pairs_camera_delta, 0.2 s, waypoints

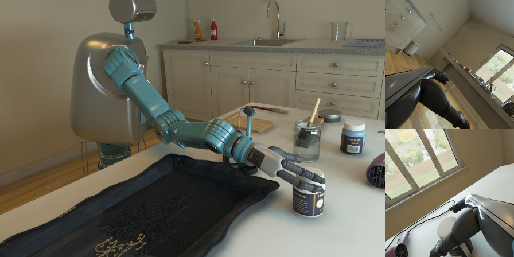R 259 95 738, 95 27 17, 7 34 -94, 96, tips 15 -12 123, 21 102 125, 4 106 126. L -61 -8 1601, 32 29 -90, -94 19 -28, 96, tips 15 12 123, 21 -106 124, 4 -106 125. Camera 1220, -7 -94 -34

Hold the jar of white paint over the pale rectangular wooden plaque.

R: position x=+6 y=+37 z=+13 rotation rx=+0.0 ry=+0.1 rz=+0.0 thumb thumb_x=+0 thumb_y=+1 thumb_z=+0 index index_x=+0 index_y=+4 index_z=-2 middle middle_x=+0 middle_y=+0 middle_z=+0
